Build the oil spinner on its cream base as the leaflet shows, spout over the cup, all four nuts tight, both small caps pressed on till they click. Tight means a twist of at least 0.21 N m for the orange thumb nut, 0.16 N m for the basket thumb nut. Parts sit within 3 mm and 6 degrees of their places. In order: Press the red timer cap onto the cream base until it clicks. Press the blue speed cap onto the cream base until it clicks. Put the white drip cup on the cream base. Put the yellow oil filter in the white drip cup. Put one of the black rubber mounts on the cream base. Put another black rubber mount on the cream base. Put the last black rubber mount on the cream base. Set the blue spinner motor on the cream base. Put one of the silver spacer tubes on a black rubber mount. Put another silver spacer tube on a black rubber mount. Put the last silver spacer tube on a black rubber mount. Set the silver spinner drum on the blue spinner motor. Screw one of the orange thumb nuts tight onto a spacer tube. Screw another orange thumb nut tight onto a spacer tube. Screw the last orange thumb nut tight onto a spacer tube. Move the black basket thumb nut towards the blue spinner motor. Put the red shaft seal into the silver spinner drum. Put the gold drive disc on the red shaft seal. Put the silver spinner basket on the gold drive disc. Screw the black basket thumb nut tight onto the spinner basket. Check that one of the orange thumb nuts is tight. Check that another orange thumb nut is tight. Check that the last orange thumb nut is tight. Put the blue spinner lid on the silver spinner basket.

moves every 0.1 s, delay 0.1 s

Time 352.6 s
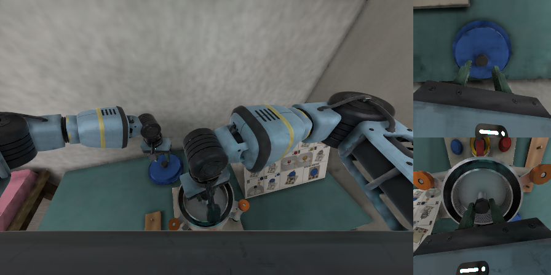C547 R499607285500600501405500470032e574549302 L448640339500600500400500503047e395553293

R500500497500555501500
R500500497500553501500
R501500500500489499500
hold
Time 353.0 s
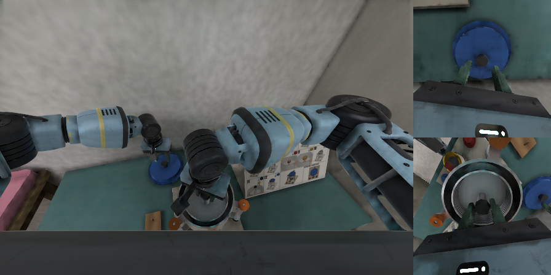C547 R499608285500600501411499546034e574551302 L449640339500600500400500503047e395553294

hold
R501500502
hold
R500500500500500500500
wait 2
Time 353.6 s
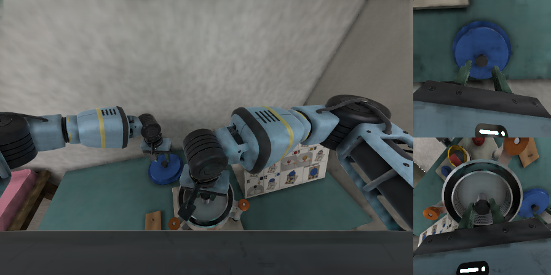C547 R499608285500600501402500519033e574550302 L448640339500600500400500503047e395553293

hold
R500500501500500500514
R500500501500500500510
hold
hold
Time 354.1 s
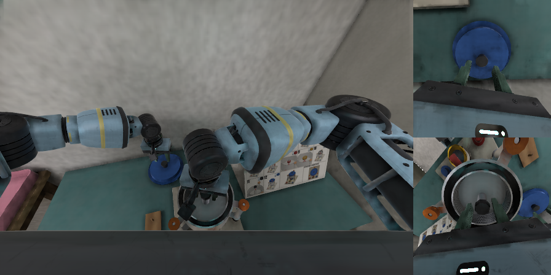C547 R499608285500600501402500519046e574550302 L448640339500600500400500503047e395553294

hold
hold
R500500501500487499500
R501500502500474499500
R501500502500469500500
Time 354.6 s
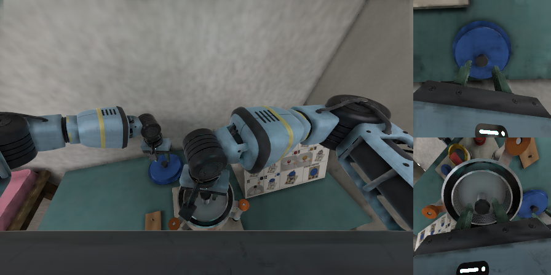C547 R499608285501600501401501511043e574550302 L448640339500600500400500503047e395553294

R501500501500471500500
R500500501500482500500
hold
hold
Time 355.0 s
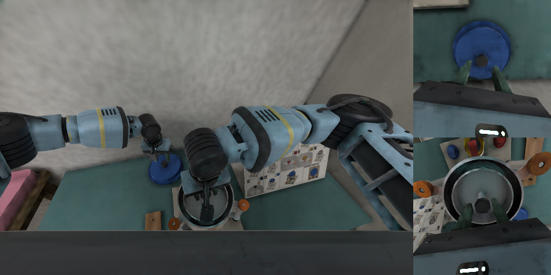C547 R499608286500600501404501473043e574550302 L448640339500600500400500503047e395553294

R500500500500500500460
R500500500500500500460
R500500500500500500460
R501500500500500500490
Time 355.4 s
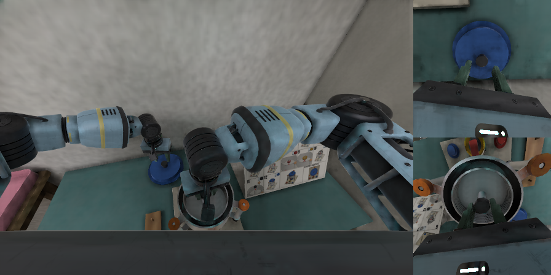C547 R499608286500600501404501472033e574550302 L448640339500600500400500503047e395553293

R501500500500500500490
R501500500500500500490
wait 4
R501500500500503500500
R501500500500505500500
R501500499500506500500
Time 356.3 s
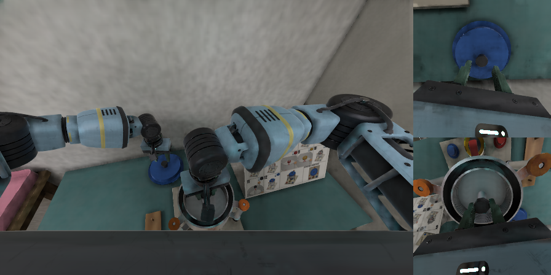C547 R499608286500600501404501473032e574550302 L449640339500600500400500503047e395553293

R500500500500499500500
hold
hold
hold
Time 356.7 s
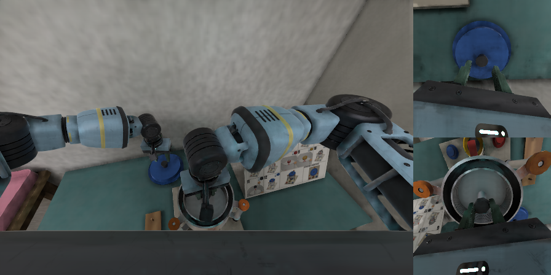C547 R499608286500600501403501474032e574550302 L448640339500600500400500503047e395553294

hold
R500500500500502500500
R501500500500504500500
R501500500500506500500
R500500500500506500500
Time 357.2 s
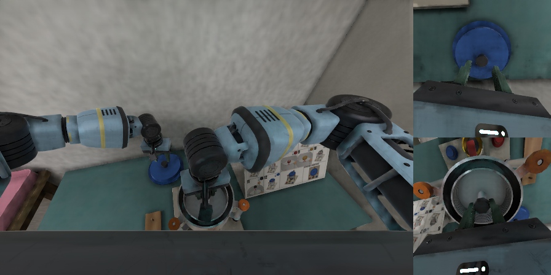C547 R499608286500600501403501478032e574550302 L449640339500600500400500503047e395553293

R500500500500505500500
R500500500500504500500
R500500500500503500500
hold
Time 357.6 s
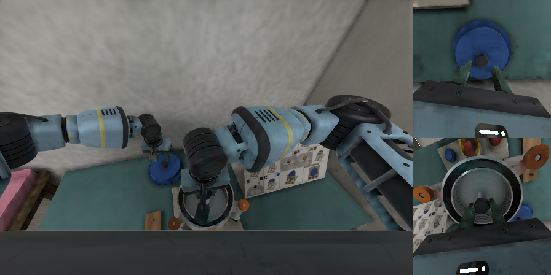C547 R499608286500600501401501483032e574550302 L448640339500600500400500503047e395553293

R500500500500503500500
hold
R500500500500503500500
hold
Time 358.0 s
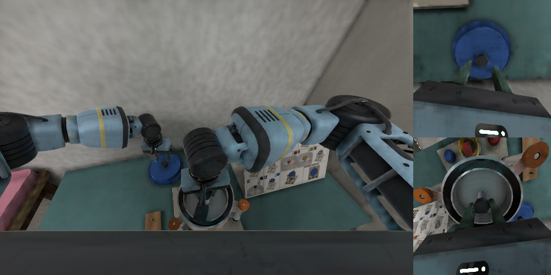C547 R499608286500600501401501486032e574550302 L448640339500600500400500503047e395553293

R500500500500503500500
hold
R500500500500503500500
R500500500500500500500
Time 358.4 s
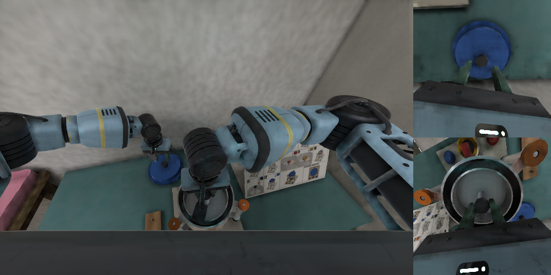C547 R499608286500600501401501489032e574550302 L448640339500600500400500503047e395553293

hold
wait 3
R500500500500502500500
R500500500500505500500
hold
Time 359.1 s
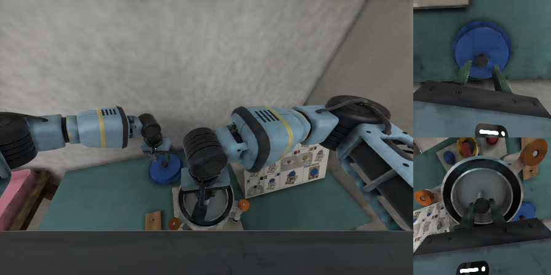C547 R499608286500600501401501490032e574551302 L448640339500600500400500503047e395553294

hold
R500500500500501500514
R500500500500501500511
hold
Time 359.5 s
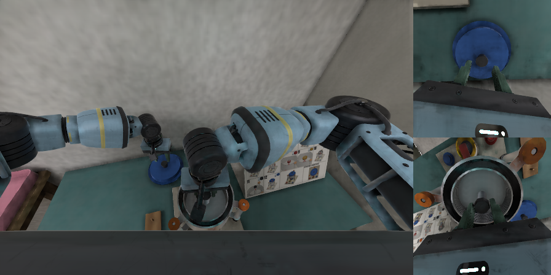C547 R499608286501600501400501493042e574551302 L448640339500600500400500503047e395553293

hold
hold
hold
R500493500
R500486501500501501500
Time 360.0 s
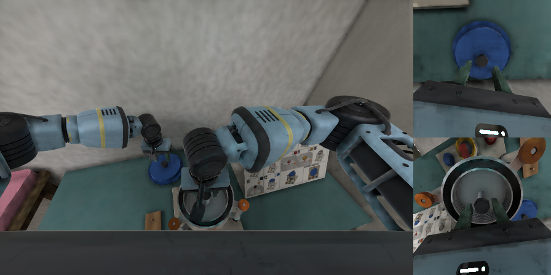C547 R499607286501600501400501493043e574551302 L448640339500600500400500503047e395553293

R497481511500502501500
R494478524500502500500
R492482536499503500500
R490488544499505500496
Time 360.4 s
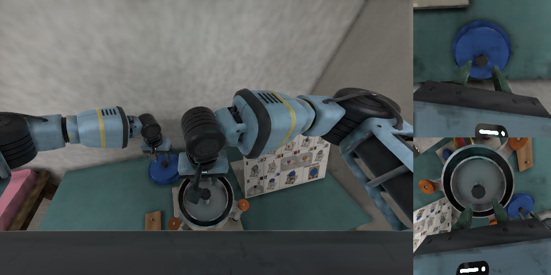C547 R497599293500600501400500496043e574547302 L448640339500600500400500503047e395553294

R489495543500505500500
R490501538500504500500
R494507526
R497510514501501500500
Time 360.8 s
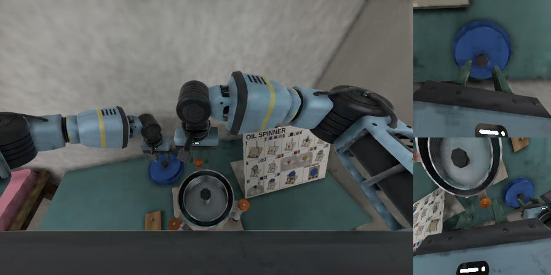C547 R494597311500600499400500503039e571546303 L448640339500600500400500503047e395553293

R499508506e499500500
R499504501
hold
hold
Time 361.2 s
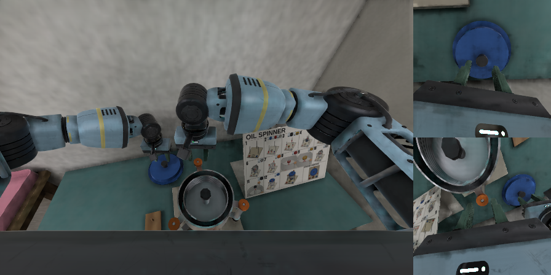C547 R493600313500600500400500503039e569546303 L448640339500600500400500503047e395553294

hold
R500509500
R499517499
R499515499
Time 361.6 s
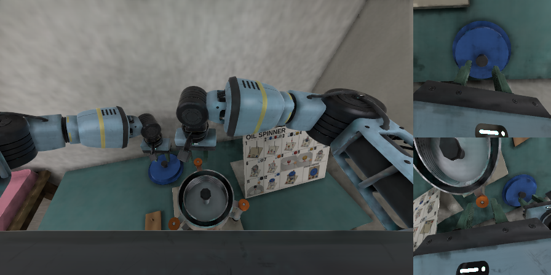C547 R493603313500600500400500503039e569547303 L448640339500600500400500503047e395553294

R499509500
hold
hold
R500500500500500500461
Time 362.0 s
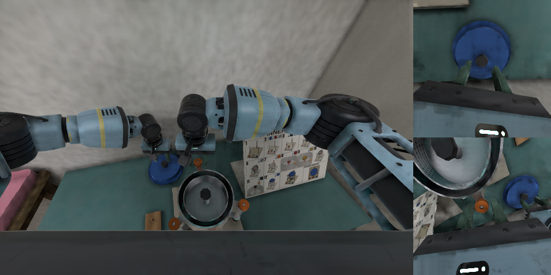C547 R493606313500600500400500503039e569550303 L448640339500600500400500503047e395553294

hold
hold
hold
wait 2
R500500500500503500500
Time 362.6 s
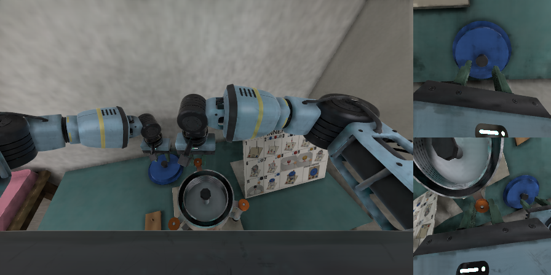C547 R493606313500600500400500503028e569550303 L448640339500600500400500503047e395553294

R500500500500505500500
R500500500500504500500
hold
hold
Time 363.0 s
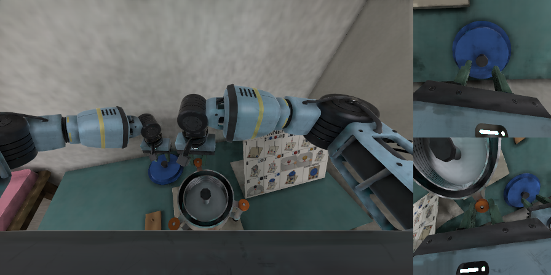C547 R493606313500600500400500507028e569550303 L448640339500600500400500503047e395553293

R500500500500507500500
R500500500500512500500
R500500500500508500500
R500500500500503500500
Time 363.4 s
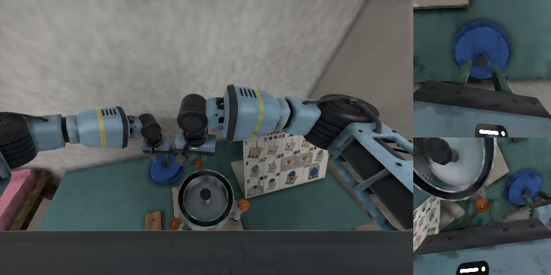C547 R493606313500600500401500516028e569550303 L448640339500600500400500503047e395553293

hold
hold
R500500500500504500500
R500500500500506500500
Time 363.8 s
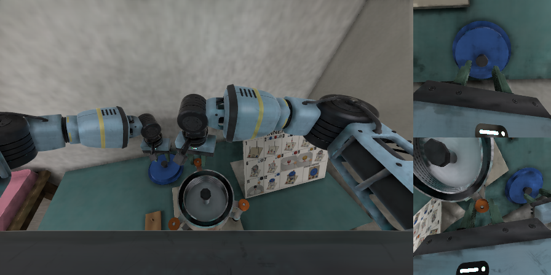C547 R493606313500600500402500519028e569550303 L448640339500600500400500503047e395553294

hold
R500500500500502500500
hold
hold
R500500500500501500514
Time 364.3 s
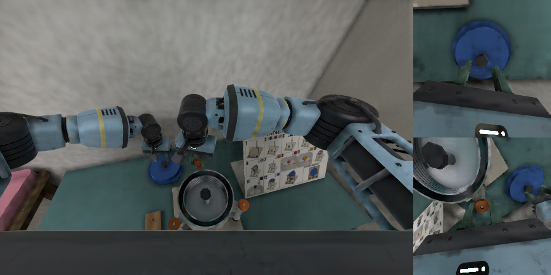C547 R493606313500600500403500523028e569550303 L448640339500600500400500503047e395553293

R500500500500501500510
hold
hold
hold
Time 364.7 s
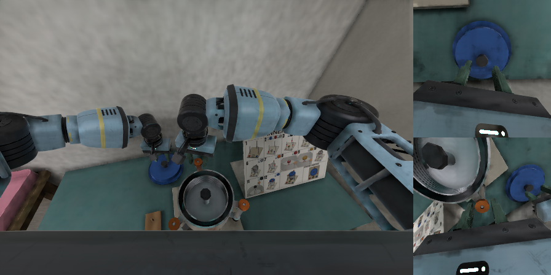C547 R493606313500600500403500524038e569550303 L448640339500600500400500503047e395553294

hold
R500493499
R499487497500498500500
R496483490500490500500
R494483482500481500500e496488501
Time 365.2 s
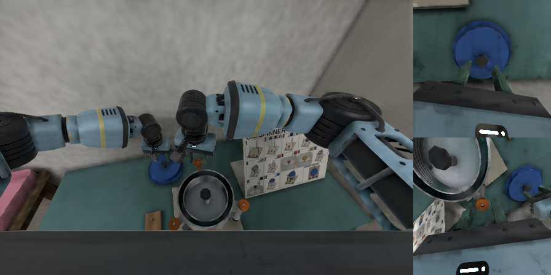C547 R492603312500600500402500521038e569549303 L448640339500600500400500503047e395553293

R493487474500475500500e495490501
R492492470500472500500e493495500
R492495469500471500500e491498500
R491496470499471500500e489498500
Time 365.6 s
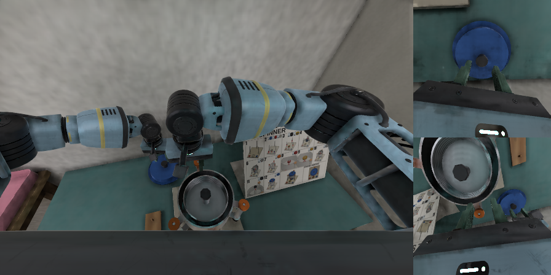C547 R489597300500600501402500482038e567545303 L448640339500600500400500503047e395553294

R491498469499472500500
R491496469500472500500
R491498468500471500500
R491499468500472500500
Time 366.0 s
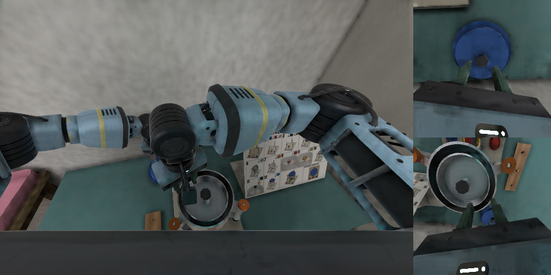C547 R485596287500600500419500442038e561545303 L448640339500600500400500503047e395553294

R492501468500472500500
R492502469500472500500
R492503472499474500500
R493505476499478500500
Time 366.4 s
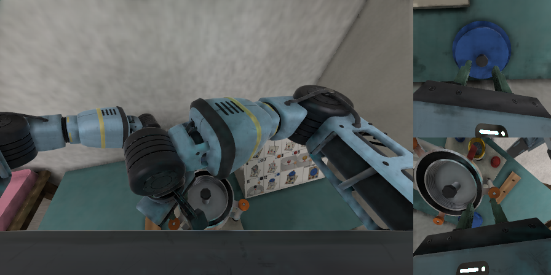C547 R481597273500600500451500413038e553545303 L448640339500600500400500503047e395553294

R495507484500484500500
R497508491500490500500
R498506496500495500500
R499503499
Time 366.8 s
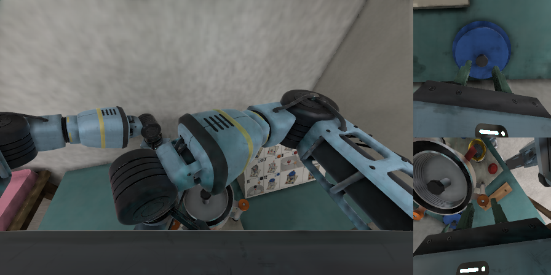C547 R479600266500600500471500404038e548547302 L448640339500600500400500503047e395553294

hold
hold
hold
R500510501
R499519501
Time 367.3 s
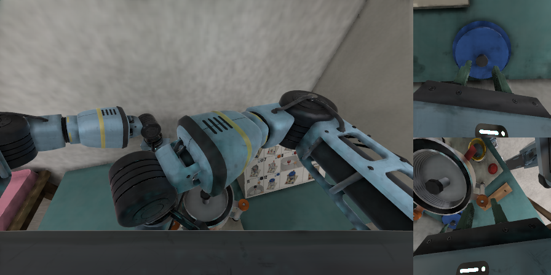C547 R479600267500600500471500404038e547548302 L448640339500600500400500503047e395553294

R499517500
R500510499
R500504499
hold
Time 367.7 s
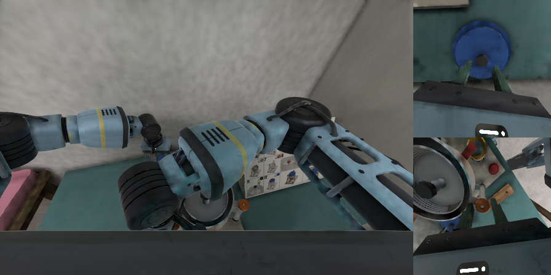C547 R479607266500600500471500404038e547551302 L448640339500600500400500503047e395553294

hold
R500500500499500500462
hold
hold
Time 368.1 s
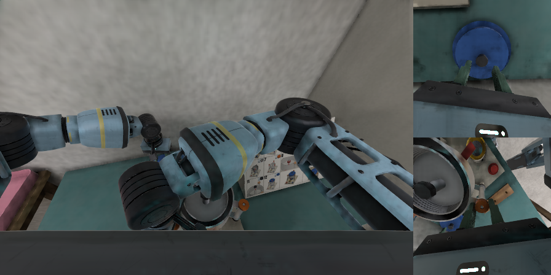C547 R479607266500600499471499404029e547551302 L448640339500600500400500503047e395553294

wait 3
R500500500500504500500
R500500500500507500500
R500500500500507500500e499496500
hold
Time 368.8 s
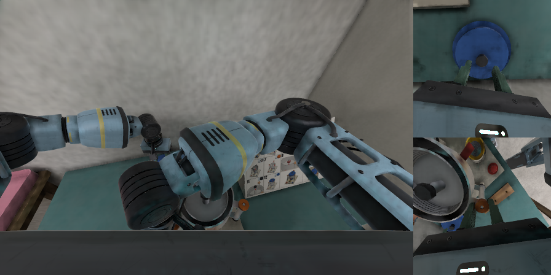C547 R479607266500600499467499405028e547552302 L448640339500600500400500503047e395553294

hold
R500500500500501500514
R500500500500501500510
hold
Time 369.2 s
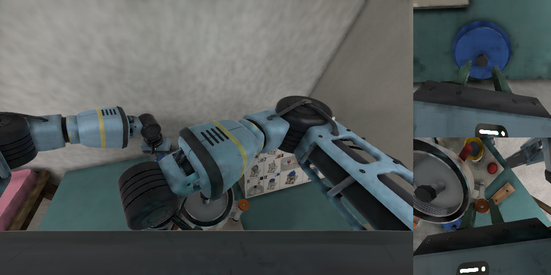C547 R479607266500600499465499406036e547550302 L448640339500600500400500503047e395553293

hold
hold
hold
R500493500 L500487499500500500492
R502486501501501500500 L502473498
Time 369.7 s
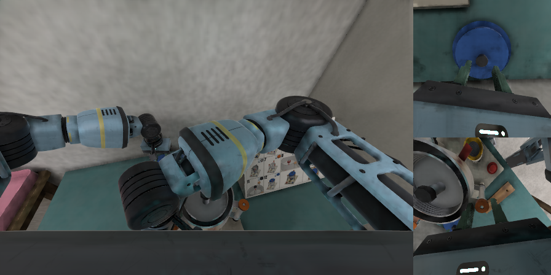C547 R479606266500600499464499407038e547550302 L448639338500600499400500503047e395553293

R515480508501504500500 L506459495
R529477517500507500500 L511454490e496475498
R540481523500508500500 L518452487e499473499
R546488525500509499500 L523455483e504475501
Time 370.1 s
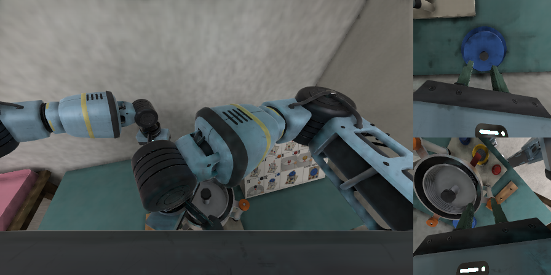C547 R487597271500600500458500409038e555546303 L452621336500600500400500503039e392544292

R547492527500509499500 L527461480
R548493528500509500500 L530465478
R548494528500509500500 L534470474
R548495528500509499500 L537472472
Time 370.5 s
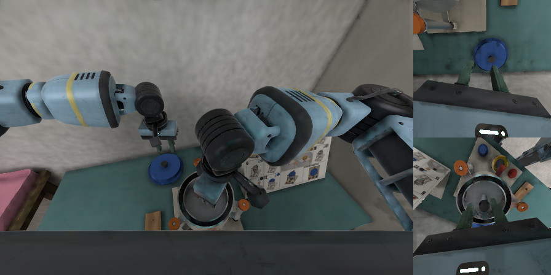C547 R508594283499600500445500416038e580544301 L464604326500600500400500503039e395535293

R547495528500509499500 L539477469
R545496528500509500500 L539480468e526484509
R545498528500509500500 L540484469e530484509
R545500527500509499500 L542487469e533487509
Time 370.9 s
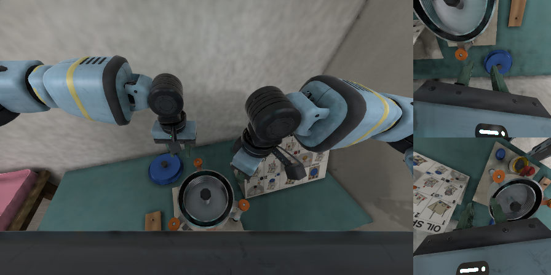C547 R529592295499600500434499424038e604544292 L481594312499600500400499503039e405528297

R546499528500510499500 L543490467e538490509
R546498528500510500500 L543494467e541492508
R546497528501509500500 L544497467
R546498528501509499500 L544500467
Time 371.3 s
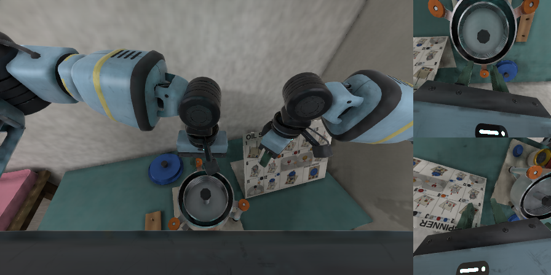C547 R549591307499600500424499435038e619545280 L500590298499600500400499503039e422523300

R546500527500509499500 L543505467
R545499526500509500500 L542508469
R542499524500508500500e513497484 L538513472e544503498
R536500521501507499500 L531516476
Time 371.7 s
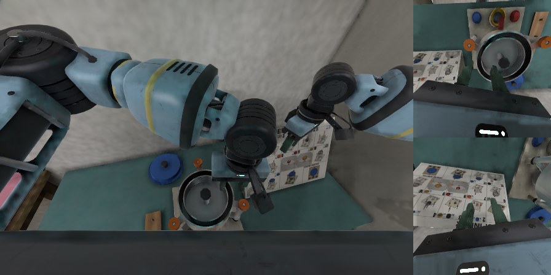C547 R570591319500600500416499446038e628545271 L518593283499600500400499503039e443523301

R525500516501505499500 L519517484
R516499510 L509515492
R507499505500501500500 L503510498
L501505500
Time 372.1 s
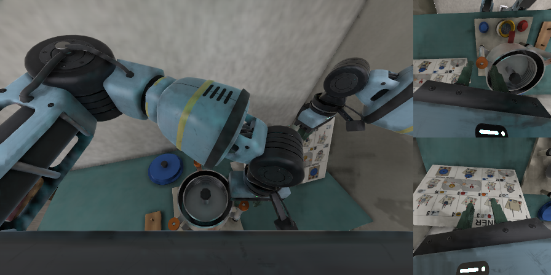C547 R580591324500600500413500451038e631545267 L526600277499600500400499503039e455526300

hold
hold
hold
L500508501
L500516501
